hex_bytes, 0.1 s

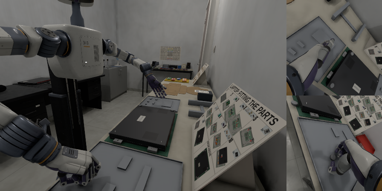R -177 379 325, 2 100 1, 94 -2 35, 20, tips 17 22 107, 17 71 108, 6 43 74, -10 40 66, -21 39 59. L 105 270 966, 1 50 -86, -70 -61 -37, 30, tips 56 -104 74, 27 -143 97, 4 -154 102, -18 -145 97, -40 -123 85. Base. Camera 380, 1 30 95, 100 -3 0

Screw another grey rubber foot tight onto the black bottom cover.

800800800800800800C9A800800800800800800800800800800800800800800800800800800800800800B15800800800800800800800800800800800800800800800800800800
